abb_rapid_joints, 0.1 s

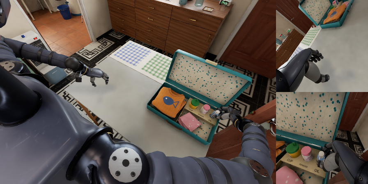R joints 64 56 -94 44 -24 40 141, 620 -462 70, 3 53 -85, 100 -4 0, 24, tips 16 29 124, 21 68 125, 4 69 125, -12 63 122, -27 65 109. L joints 81 82 -116 132 42 -32 34, 377 257 113, 0 0 -100, -80 59 0, 62, tips 15 -9 125, 21 -85 125, 4 -86 126, -12 -85 122, -27 -88 109. Torso joints 741. Base. Camera 87 -258 765, 47 33 -82, 57 -82 -1
T_ROB_R: MoveAbsJ [63.8,56.1,-94.2,43.7,-23.8,40.2,140.8], vmax, fine, tool0;
T_ROB_R: g_MoveTo 24.3;
T_ROB_R: Set_thumb [15.9,29.3,123.9];
T_ROB_R: Set_index [21.3,68.1,125.2];
T_ROB_R: Set_middle [4.3,69.2,125.3];
T_ROB_R: Set_ring [-12.4,63.3,121.5];
T_ROB_R: Set_little [-26.8,65.2,109.3];
T_ROB_L: MoveAbsJ [80.8,82.5,-115.9,132.1,41.8,-32.2,34.4], vmax, fine, tool0;
T_ROB_L: g_MoveTo 61.5;
T_ROB_L: Set_thumb [14.9,-8.8,124.8];
T_ROB_L: Set_index [21.3,-85.0,125.5];
T_ROB_L: Set_middle [3.6,-85.6,125.6];
T_ROB_L: Set_ring [-12.5,-85.5,122.0];
T_ROB_L: Set_little [-27.0,-87.8,108.8];
Set_torso [741.1];
Set_base [0.0,0.0,0.0];

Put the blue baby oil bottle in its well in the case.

T_ROB_R: MoveAbsJ [63.7,55.8,-94.2,43.4,-23.7,40.5,140.8], vmax, fine, tool0;
T_ROB_R: g_MoveTo 9.6;
T_ROB_R: Set_thumb [16.9,37.3,121.9];
T_ROB_R: Set_index [20.3,62.1,124.2];
T_ROB_R: Set_middle [4.5,67.1,124.4];
T_ROB_R: Set_ring [-12.4,63.2,121.6];
T_ROB_R: Set_little [-27.7,65.4,109.5];
T_ROB_L: MoveAbsJ [80.9,82.4,-115.9,132.0,41.9,-32.3,34.3], vmax, fine, tool0;
T_ROB_L: g_MoveTo 61.7;
T_ROB_L: Set_thumb [14.9,-8.5,124.7];
T_ROB_L: Set_index [21.3,-84.9,125.5];
T_ROB_L: Set_middle [3.7,-85.8,125.7];
T_ROB_L: Set_ring [-12.4,-85.3,122.0];
T_ROB_L: Set_little [-27.0,-86.8,108.8];
